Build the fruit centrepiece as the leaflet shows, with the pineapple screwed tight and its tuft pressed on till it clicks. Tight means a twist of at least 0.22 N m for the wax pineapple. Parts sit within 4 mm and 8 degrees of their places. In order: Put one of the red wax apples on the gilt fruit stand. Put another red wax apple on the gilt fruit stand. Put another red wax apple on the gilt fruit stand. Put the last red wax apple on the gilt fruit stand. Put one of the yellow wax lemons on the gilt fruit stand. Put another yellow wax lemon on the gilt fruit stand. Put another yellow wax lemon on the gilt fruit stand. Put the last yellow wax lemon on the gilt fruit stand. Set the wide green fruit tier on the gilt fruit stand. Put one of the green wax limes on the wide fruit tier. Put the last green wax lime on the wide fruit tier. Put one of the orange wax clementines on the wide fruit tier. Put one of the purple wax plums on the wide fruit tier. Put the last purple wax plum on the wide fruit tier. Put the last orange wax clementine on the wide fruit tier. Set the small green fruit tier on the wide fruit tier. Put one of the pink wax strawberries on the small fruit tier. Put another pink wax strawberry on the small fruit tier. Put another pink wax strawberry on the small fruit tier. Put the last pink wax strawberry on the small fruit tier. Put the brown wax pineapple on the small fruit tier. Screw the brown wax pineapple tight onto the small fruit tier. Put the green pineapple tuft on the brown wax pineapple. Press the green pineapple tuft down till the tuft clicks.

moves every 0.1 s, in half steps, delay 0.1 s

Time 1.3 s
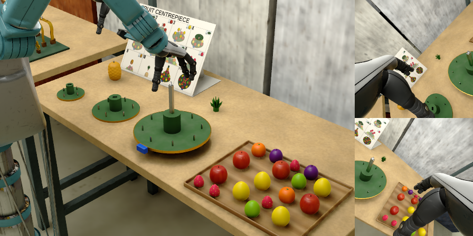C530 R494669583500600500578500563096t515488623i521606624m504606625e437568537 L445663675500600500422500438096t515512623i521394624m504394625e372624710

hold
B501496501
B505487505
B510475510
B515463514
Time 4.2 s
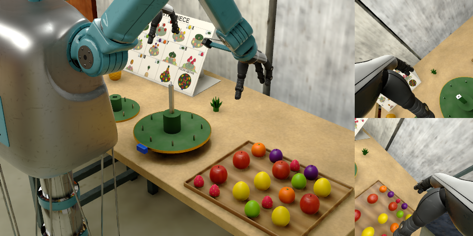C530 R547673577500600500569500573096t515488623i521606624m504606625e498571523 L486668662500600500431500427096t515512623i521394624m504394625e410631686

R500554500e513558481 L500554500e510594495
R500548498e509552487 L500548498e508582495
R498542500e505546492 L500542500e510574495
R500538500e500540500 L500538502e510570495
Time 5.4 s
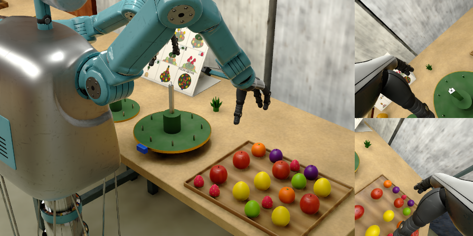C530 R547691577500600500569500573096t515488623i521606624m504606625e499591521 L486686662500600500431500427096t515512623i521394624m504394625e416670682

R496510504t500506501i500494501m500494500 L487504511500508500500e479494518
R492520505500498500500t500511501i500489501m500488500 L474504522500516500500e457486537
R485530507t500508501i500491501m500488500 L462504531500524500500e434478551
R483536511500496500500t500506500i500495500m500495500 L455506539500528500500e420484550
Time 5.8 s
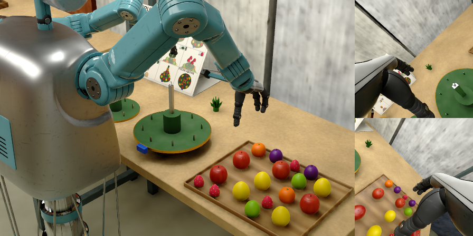C530 R546694578500600500568500573087t515496624i521597626m504598625e501595517 L483686665500600501426500433096t515512623i521394624m504394625e412669686

R479542512500496500500t500501500i500500499 L448506546500532500500e410496546
R477550514500496500500t500511501i500494501m500497500 L444506550498534500500
R475556516500496500500t500502500i500498500m500498500 L444506550498536502500
R472560520500496500500t500509501i500494501m500497500 L444506548500536500500
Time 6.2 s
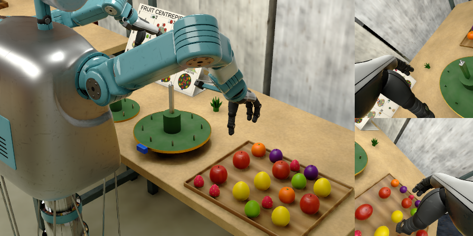C530 R542703580500600500566500575076t515502625i521593626m504594625e509609507 L472688675500600500412501452096t515512623i521394624m504394625e393668696

R471562518500496500500t501517500i500488500m500494500 L444506548500536500500e411514513
R471564518500494500500t500498500i500501500m500499500 L442506548500536500500
R468564520500494500500t500493499m500501500 L442506548500536500500
R468562520500494500500 L442506548500536502500
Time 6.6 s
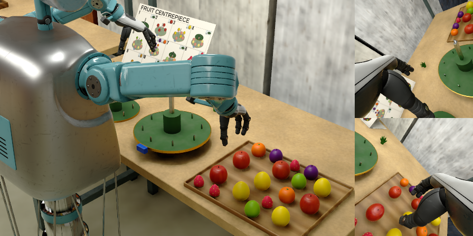C530 R535717585500600500563500578064t516510625i521587626m504590625e517627503 L460689685501600501403501477096t515512623i521394624m504394625e374670699

R473556516500496500500e518574503 L442506550500536502500
R479552512500496500500 L444504550500534500500
R481544511500496500500 L446504548500532500500
R481536511 L453504543500530500500
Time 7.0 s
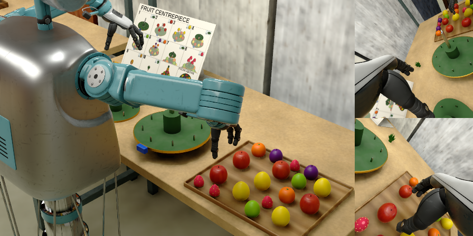C530 R530728588500600500561500579076t515501624i521592626m504592625e521642505 L448690695501600501400501503096t515512623i521394624m504394625e359668699

R485528509500498500500 L461504533500524502500
R490524505 L472502524500518500500
L485502513500510500500
R498504500
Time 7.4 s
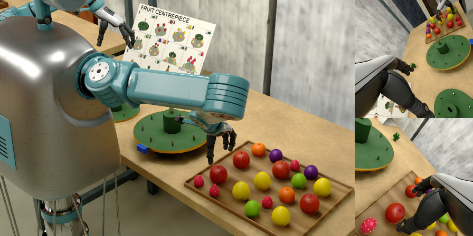C530 R527734589500600499560500580076t515501624i521592626m504592625e524643511 L441690702501600500402501519096t515512623i521394624m504394625e352667698

hold
hold
R500518500500498500500 L500500500
R500538500e512508525
R500550500e517510537 Le502504500
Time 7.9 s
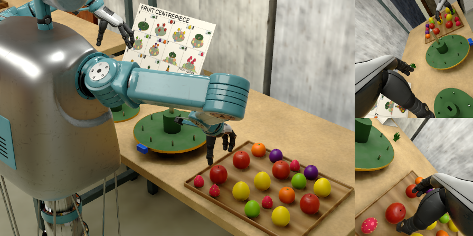C530 R527736589500600500559500581076t515501624i521592626m504592625e526644513 L440690702501600500402501519096t515512623i521394624m504394625e351667698

R498552502e519508545 Le502502498
R496550502502500500500e521496568
R496546500e525478596
R498538500e517466620
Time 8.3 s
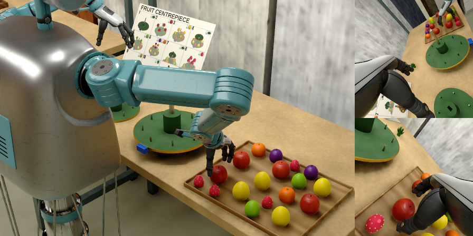C530 R527746590500600500559500581076t515501624i521592626m504592625e529644522 L440690702501600501402501519096t515512623i521394624m504394625e352668698

R502526502e509468621
R502512502e500480580
Re500492532 Le500498502
hold
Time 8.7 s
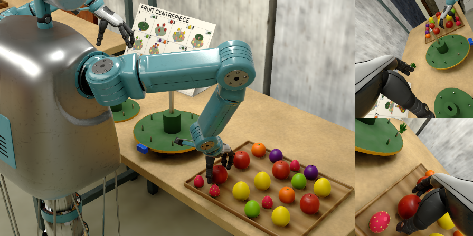C530 R527752590500600500559500581076t515501624i521592626m504592625e531639544 L440691702500600500402500519096t515512623i521394624m504394625e352668698

hold
hold
hold
Rt500505500i500497500m500495500
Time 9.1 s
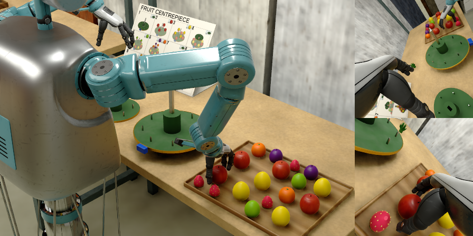C530 R527752590500600500559500581076t515501624i521592626m504592625e531639545 L440690702501600500402500519096t515512623i521394624m504394625e351667698

hold
Rt500505500i500497500m500495500
Rt500505500i500497500m500495500
Rt500505500i500497500m500495500
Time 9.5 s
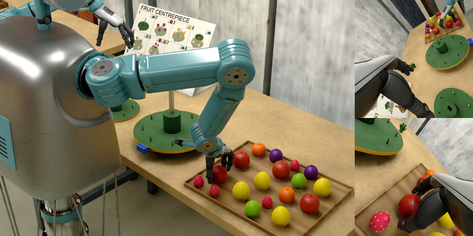C530 R527752590500600500559500581068t515506624i521589626m504587625e531639545 L440690702501600500402500519096t515512623i521394624m504394625e351667698

Rt500505500i500497500m500495500
Rt500504500i500497500m500495500
Rt500504500i500497500m500495500
Rt500504500i500496500m500495500
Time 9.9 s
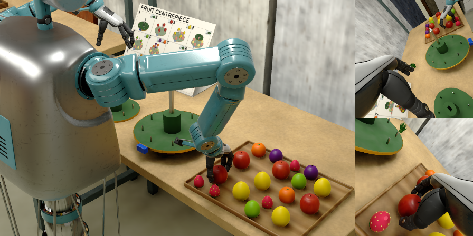C530 R527752590500600500559500581056t515512624i521585626m504580625e531639545 L440690702501600500402500519096t515512623i521394624m504394625e351667698

Rt500504500m500495500
Rt500504500i500496500m500499500
Rt500499500i500496500
Ri500496500
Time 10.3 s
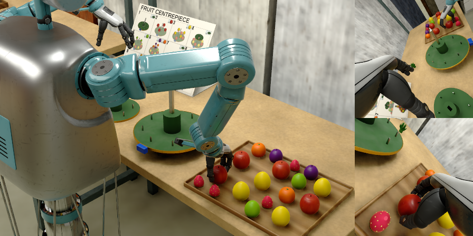C530 R527752590500600500559500581052t516514624i521581626m504579626e531639545 L440690702501600500402500519096t515512623i521394624m504394625e351667698

Ri500495500
Ri500495500
Ri500498500
Rt500511499i500494499m500497499
R500492500t501522497i500489498m500493499
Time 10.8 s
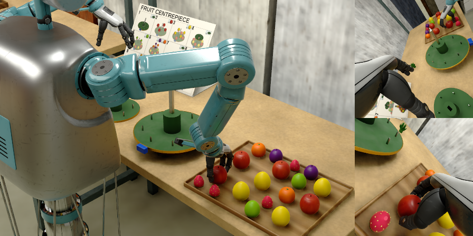C530 R527752590500600500559500581050t515512624i521577626m504578625e531639545 L440690702501600500402500519096t515512623i521394624m504394625e351667698

R500478500t502529494i500483496m500491498e498484478
R500462500e494472469
R500448500t502527494i499481496m500489497e490454475
R502434502e485438485
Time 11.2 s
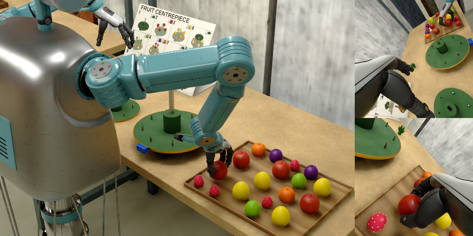C530 R527744590500600500559499581046t516515624i522576625m504577625e530633540 L440690702501600500402501519096t515512623i521394624m504394625e351668698

R500426502e479428484
R500422502e474430474
R500424500e468432472
R502428500e466434475
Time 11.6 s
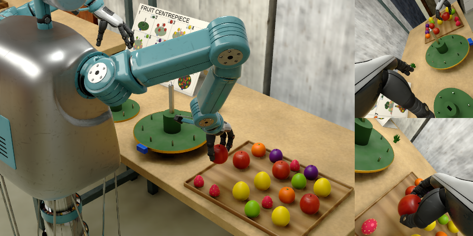C530 R527730590500600501559499581046t516515624i521576625m504577625e527622536 L440691702501600500402500519096t515512623i521394624m504394625e351667698

R500438498e468446478
R500458500e475464480
R500480500e489484491
Re498496500
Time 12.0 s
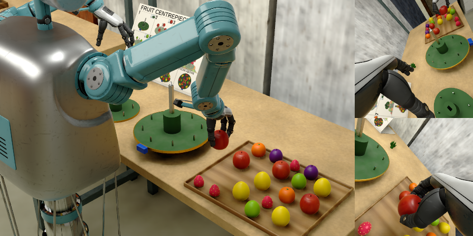C530 R527719590500600501559499581046t516515624i521576625m504577625e520611531 L440690702501600500402501519096t515512623i521394624m504394625e351667698

hold
hold
R502500500
R508496499500502500500
R518492495500506500500
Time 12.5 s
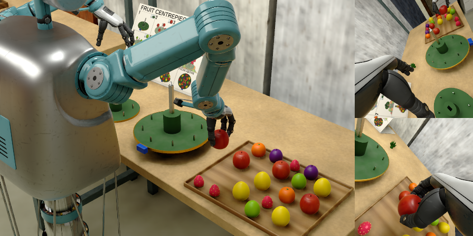C530 R527719590500600500559500581046t516515624i521576625m504577625e520610531 L440690702501600500402501519096t515512623i521394624m504394625e351667698

R529486490500510500500e491494479
R539482487500514500500e490496469
R545480483500518500500e488498467
R548482479500520500500e491502463
